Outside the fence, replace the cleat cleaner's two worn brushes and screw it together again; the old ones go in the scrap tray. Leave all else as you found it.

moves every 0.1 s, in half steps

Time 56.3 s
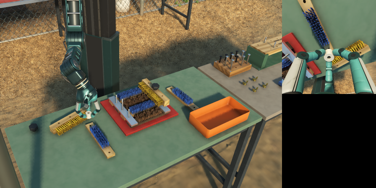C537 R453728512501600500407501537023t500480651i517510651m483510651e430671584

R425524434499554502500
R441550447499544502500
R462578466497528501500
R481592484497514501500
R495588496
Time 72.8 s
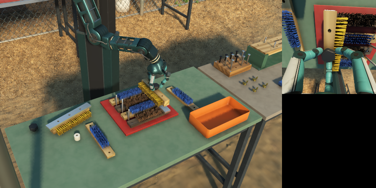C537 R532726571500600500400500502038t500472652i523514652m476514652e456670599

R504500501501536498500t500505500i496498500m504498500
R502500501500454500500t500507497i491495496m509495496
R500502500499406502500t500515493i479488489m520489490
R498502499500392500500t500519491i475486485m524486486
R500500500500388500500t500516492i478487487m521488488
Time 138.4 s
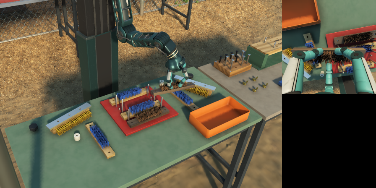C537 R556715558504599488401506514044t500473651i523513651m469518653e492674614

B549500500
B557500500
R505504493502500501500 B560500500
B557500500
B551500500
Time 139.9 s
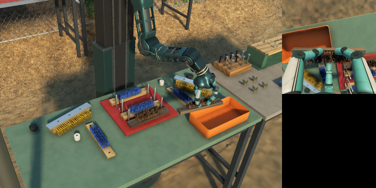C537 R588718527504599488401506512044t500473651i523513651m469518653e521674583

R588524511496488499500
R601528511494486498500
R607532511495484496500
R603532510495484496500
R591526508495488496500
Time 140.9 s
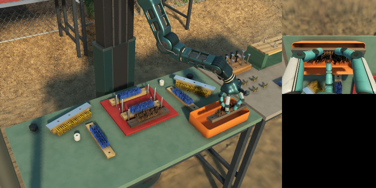C537 R622728531509598484400509495043t500473651i523513651m469518653e543665574

hold
hold
R497520501
R494540504
R494552504
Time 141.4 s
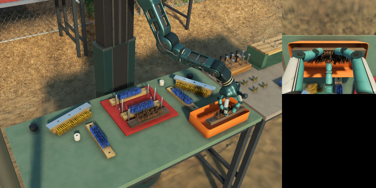C537 R621733531509598484400509496043t500473651i523513651m469518653e543665574

R497552501
R500552500
R501546498
R500536500
R500522500
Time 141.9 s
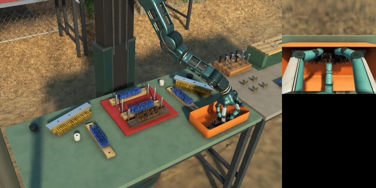C537 R621746531509598484400509496043t500473651i523513651m469518653e547662572

R497510503t500501500i497498499m511494497
R496502505t500495501i504502500m504498498
Rt500491501i509505501m500500499
Rt500490501i509505501m499500499
Rt500492501i508505501
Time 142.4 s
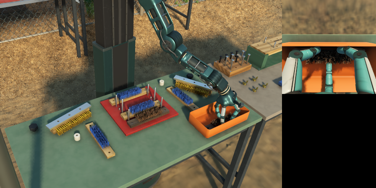C537 R620746532510598484400509496056t500463652i530518652m468518652e547662572

hold
Rt500499500i504502500
Rt500502500
hold
Ri499499500
R499484502
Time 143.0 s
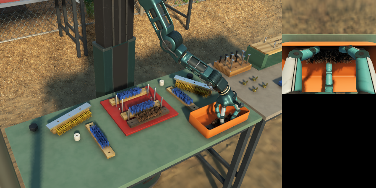C537 R620746532510598484401509496060t500463653i535520652m468519652e547662572

R496456505500498500500i498499500
R479444520502494501500t500498500i500500501m499501500
R456448541503486503500i501500500
R436464559507480505500
R426484568507476505500
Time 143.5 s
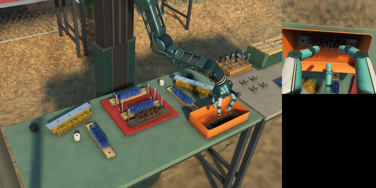C537 R613735539510599486401508487061t500461653i534519652m467519652e534670580

R425498572508474507500
R424502574508474507500
R427502572508474507500
R424502574506476507500
R425500572506476507500
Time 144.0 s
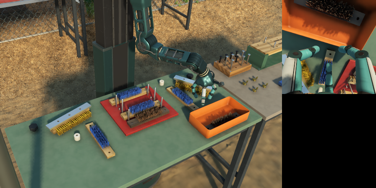C537 R593734559506600494406504465061t500461653i534520652m467519652e516676591

R424500574506474507500
R427504572506476507500
R428508571505476508500
R439520558505480508500
R461538539504486506500
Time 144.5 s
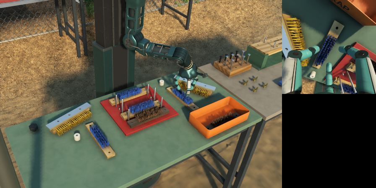C537 R575735576502600498415501447061t500461653i534520652m467519652e501676601

R479538520
R493520506502498501500
hold
hold
R500500500
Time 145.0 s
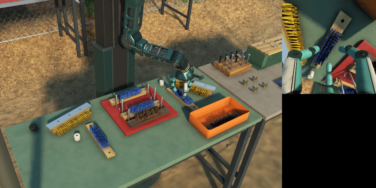C537 R571741580500600500418500443061t500461653i534520652m467519652e499676602

hold
hold
hold
R499514502
R501528503t500503500i498499500m502499500
R501532503t500505500i493496500m507496500
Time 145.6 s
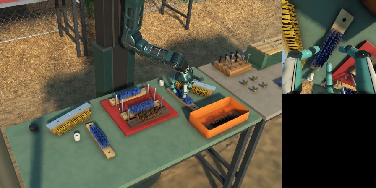C537 R571744580500600500418500443061t500461653i534519652m467519652e499676602

R500526500t500505500i491495500m508495500
R500516500t500505500i496498500m504498500
Rt500500499i501500500m504498500
Rt500505499i497498499m503498499
Rt500508497i492495497m507496497
Rt500511497i489493496m509494496
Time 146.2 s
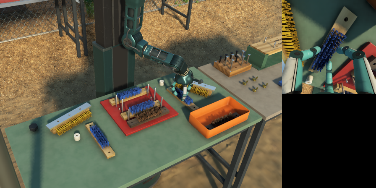C537 R571748580500600500418500443048t500465653i527516652m473515652e500676601

Ri491494497
Ri493495498m507495498
Ri494496498m506496498
R500494500i493496497m507496497
R500468500
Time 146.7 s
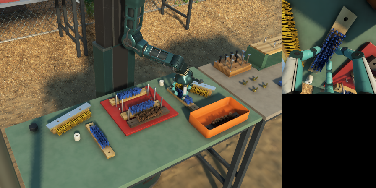C537 R571747580500600500418500443044t500464653i524514651m476514651e500676601

R500436500
R500410500
R500394500
R500388500
R501390498500502500500
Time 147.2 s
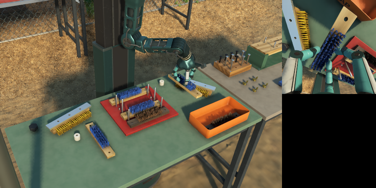C537 R571721580500600500418500443044t500464653i524514651m476514650e499676602

R498394489500508500500
R496402473500518500500
R490432449499534502500
R484464430499548502500
R479486421502556501500
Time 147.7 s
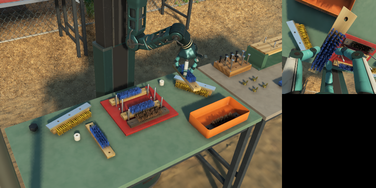C537 R568703568500600500405500469044t500464653i524514651m476514650e505676599

R474494417500556500500
R466498416498554499500
R458498415498554499500
R445496416500554500500
R432496422499554502500
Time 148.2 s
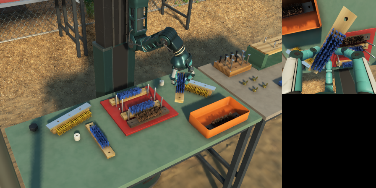C537 R558702548501600501401501514044t500464653i524514651m476514650e507676597

R416496435497552501500
R405496452497550501500
R395496477498546499500
R394500502498544499500
R400506532497540501500
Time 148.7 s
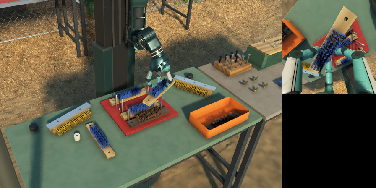C537 R530701538502600499420502559044t500464653i524514651m476514650e506676604

R408512554499536504500
R421516572499534502500
R431520583499530502500
R441524585499526502500
R449526581501522503500
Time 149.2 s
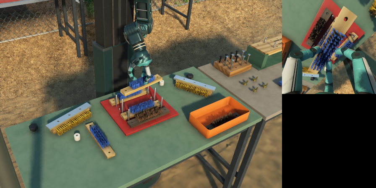C537 R511706558502600498440502580044t500464653i524514651m476514650e516669632

R461542567501518503500
R470570550499514502500
R480594531500510500500
R490604513
R497598503
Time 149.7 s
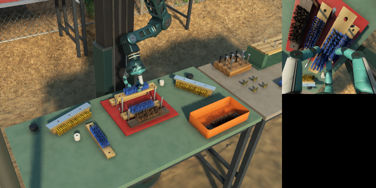C537 R506728567501600499447502585044t500464653i524514651m476514650e538662633

R497582501
R499554502
R500522500
hold
hold
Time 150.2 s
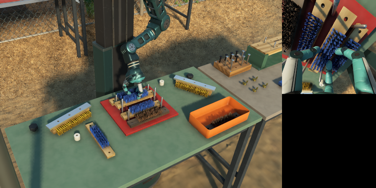C537 R506738567501600498447502585044t500464653i524514651m476514650e537663632

hold
hold
hold
R500510500
R500518500498500499500
R498518499
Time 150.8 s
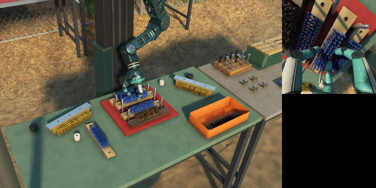C537 R506740567501600498447502585044t500464653i524514651m476514650e537663631

R499514497
R500512500
R500508500
hold
hold
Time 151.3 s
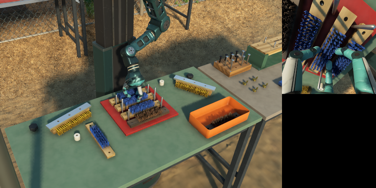C537 R505743567501600498447503585044t500464653i524514651m476514650e537664630

hold
R500504500
R500508500
R500510500
R500508500t500508498i495497499m505497499
R501506498t500503500i498499500m502499500
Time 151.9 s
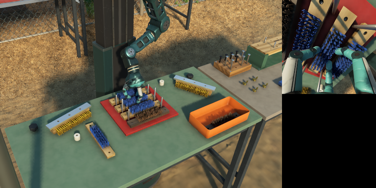C537 R505744567501600498447503585044t500464653i524514651m476514650e536664630

R501502496t500499500i501500500m499500500
Rt500499500i501501500m499501500
Rt500498500i502501500m498501500
Rt500498500i502501500m498501500
Rt500497500i503502500m497502500
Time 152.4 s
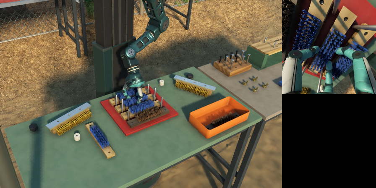C537 R506745567501600498447503585049t500461653i526515651m474515651e535664630

Rt500499500
Rt500501500
R500484500
R501456498
R507440488500490500500
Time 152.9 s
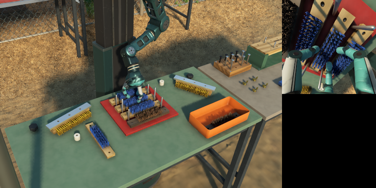C537 R506741567501600497447503585053t500461653i528516651m472516651e536664632

R517440472500472500500t500501499i502501500m498501500
R527460457502458501500i503502501m497502501
R531486448502452501500i504502501m496502501
R532504444500450500500m497502501
R534512445500448500500m498501501
